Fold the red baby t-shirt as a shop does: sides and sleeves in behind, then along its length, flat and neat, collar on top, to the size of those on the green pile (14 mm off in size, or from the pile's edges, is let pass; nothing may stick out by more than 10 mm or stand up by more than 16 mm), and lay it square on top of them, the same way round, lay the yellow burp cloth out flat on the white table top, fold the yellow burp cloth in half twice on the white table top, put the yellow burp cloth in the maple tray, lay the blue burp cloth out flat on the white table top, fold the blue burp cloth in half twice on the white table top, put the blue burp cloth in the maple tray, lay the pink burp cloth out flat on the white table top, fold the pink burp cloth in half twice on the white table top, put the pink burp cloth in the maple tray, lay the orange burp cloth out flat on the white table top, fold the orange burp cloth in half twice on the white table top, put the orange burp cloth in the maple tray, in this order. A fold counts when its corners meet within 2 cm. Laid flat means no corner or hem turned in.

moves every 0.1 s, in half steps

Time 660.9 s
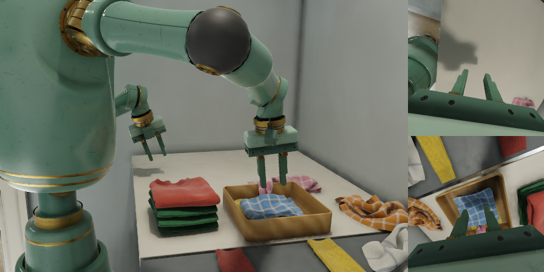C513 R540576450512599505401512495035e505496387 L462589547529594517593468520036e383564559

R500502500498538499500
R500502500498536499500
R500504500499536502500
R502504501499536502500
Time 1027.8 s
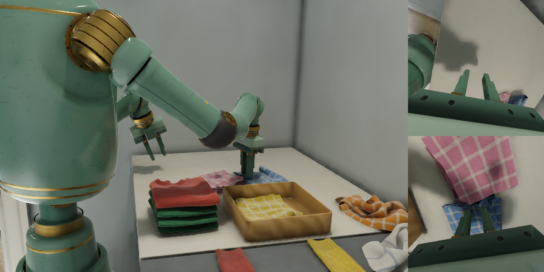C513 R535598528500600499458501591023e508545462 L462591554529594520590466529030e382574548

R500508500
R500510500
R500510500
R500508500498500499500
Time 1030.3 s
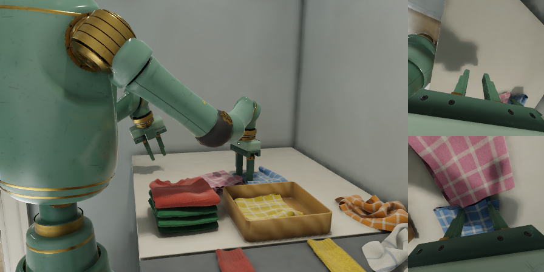C513 R533601532500600498458502591053e506546466 L462591554529594520590466529030e382574548

R500472500506500502500
R500468500506500502500
R500470500506500502500
R500482500
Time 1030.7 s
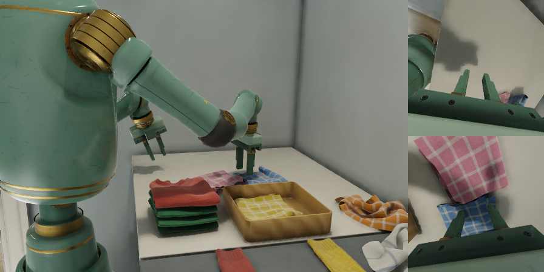C513 R533595532499600503458497591053e507545463 L462591554529594520590466529030e382574548

R500494500502500501500
hold
hold
R492502509507500504487
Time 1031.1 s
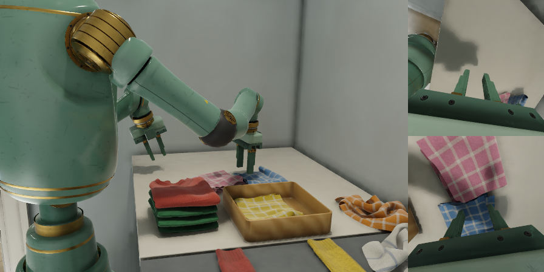C513 R533594532498600503458496591053e508545463 L462591554529594520590466529030e382574548

R487506518515498504474
R486508520517496504500
R487508518516496506500
R491504511510498503500
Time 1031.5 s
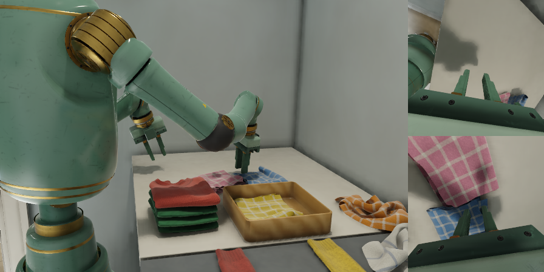C513 R531596536495599513457486589027e506547461 L462591554529594520590466529030e382574548

R497502503504500501500
hold
hold
hold
R497502500
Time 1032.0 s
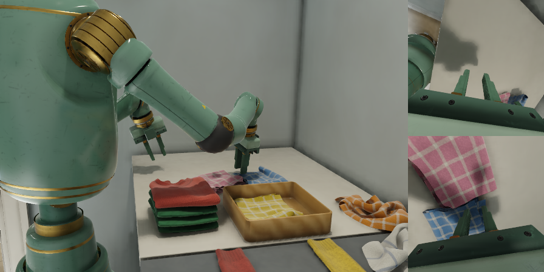C513 R530597537494598517457482588027e506548461 L462591554529594520590466529030e382574548

R497506500
R497508500
R499508502
R499506502
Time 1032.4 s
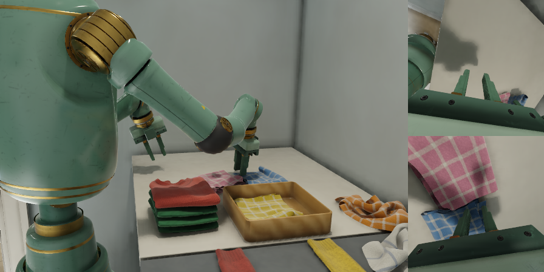C513 R530598537494598517457482588027e505548461 L462591554529594520590466529030e382574548

R497506500499498502500
R498506499
R500506500500500500500
R500506500
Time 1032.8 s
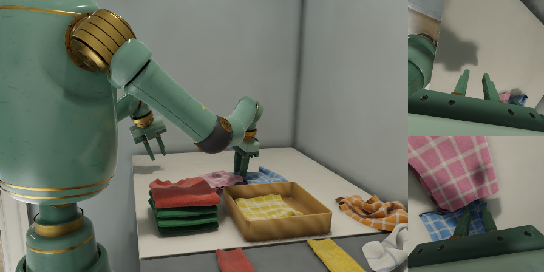C513 R530600537493598516456483588027e505548462 L462591554529594520590466529030e382574548

R498506499
R498508499
R500508497
R500498500
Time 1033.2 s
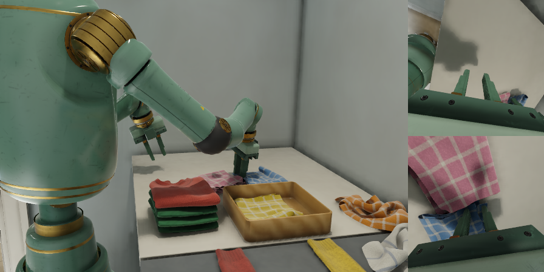C513 R529601537493598516456482588027e505549462 L462591554529594520590466529030e382574548

R500498500
hold
hold
hold
hold
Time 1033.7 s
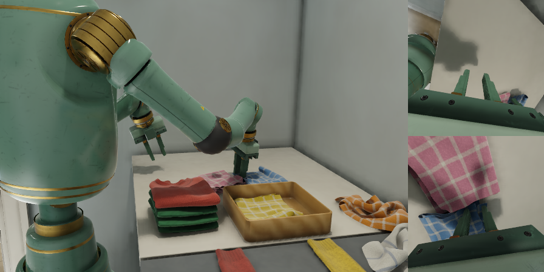C513 R530601537493598516456483588027e505549462 L462591554529594520590466529030e382574548

R501502498500500500496
R501502496500500500491
R502500494
R501500496500500500495
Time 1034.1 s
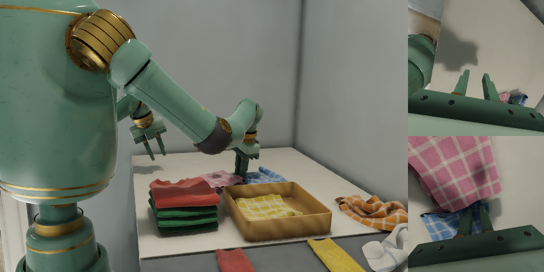C513 R530601536493598516456483588013e505549461 L462591554529594520590466529030e382574548

R501500496
R501500496500500500497
R501500496
R501500496500500500497
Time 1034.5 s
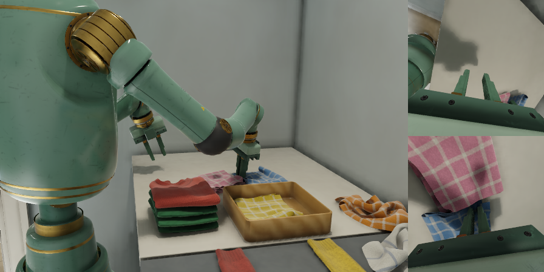C513 R530601535493598516456483588003e505549461 L462591554529594520590466529030e382574548

R501502496
R501502496500500500504
hold
hold
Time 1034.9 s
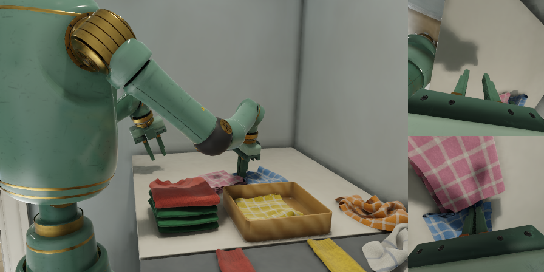C513 R531601535493598516456483588004e505549460 L462591554529594520590466529030e382574548

R498500499500500500495
hold
hold
R500500500
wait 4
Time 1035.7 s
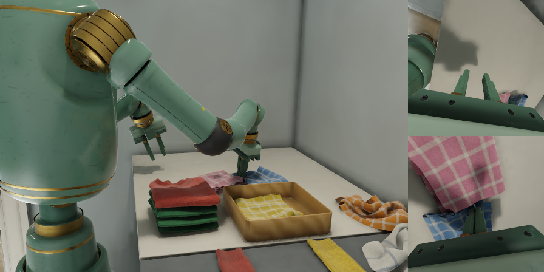C513 R531601535493598516456483588002e505549460 L462591554529594520590466529030e382574548

R500490500
R500480500
R499476502
R499480504
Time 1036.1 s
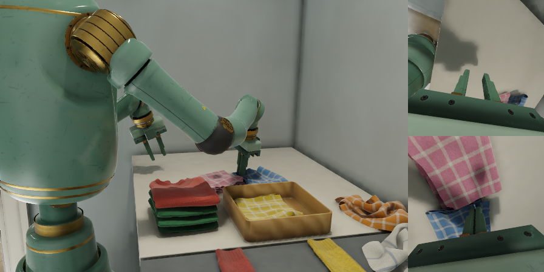C513 R531598535493598516456483588002e506548460 L462591554529594520590466529030e382574548

R499488504
R499494502
hold
hold
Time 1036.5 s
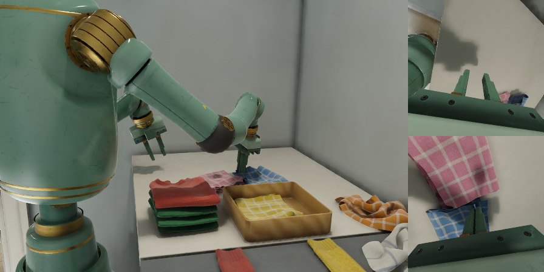C513 R530597535493598516456483588002e506548460 L462591554529594520590466529030e382574548

R497498503
R495496509498502499500
R492496512497504497500
R491498511495506496500
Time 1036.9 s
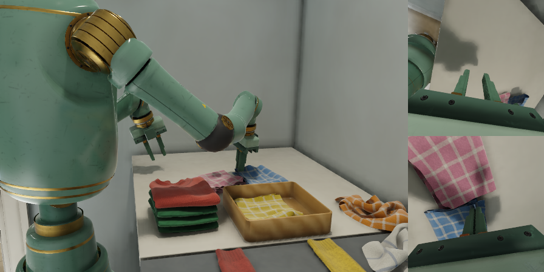C513 R529596537494599514458485590002e506547462 L462591554529594520590466529030e382574548

R492504509496506499500
R495510509496504499500
R498514506
R499514504498504499500
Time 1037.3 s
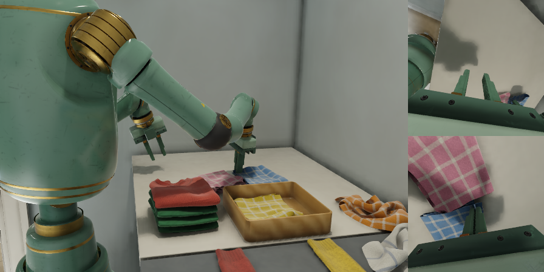C513 R529599539495599512461487591002e505547465 L462591554529594520590466529030e382574548

hold
R500502500
hold
hold
R498502499
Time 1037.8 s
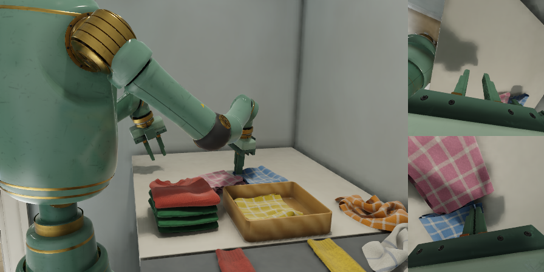C513 R529599539496599512462488592002e504547465 L462591554529594520590466529030e382574548

R498504499502500501500
R500506500
R500504500502500501500
R498502499
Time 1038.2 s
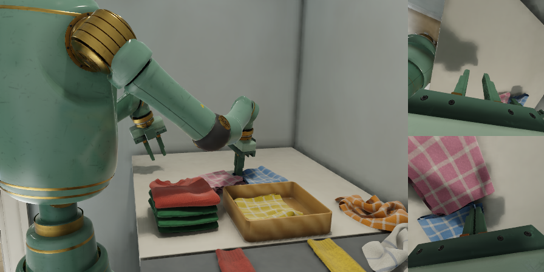C513 R529601539495599512462487591002e504548465 L462591554529594520590466529030e382574548

hold
hold
hold
R499498504502500501515
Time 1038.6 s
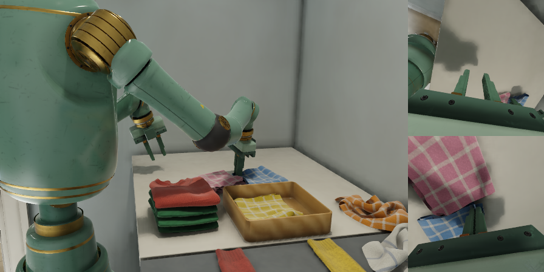C513 R528601539495599513462486591008e504548465 L462591554529594520590466529030e382574548

R496498507502500501518
R497496510
R497496510502500501508
R497496510
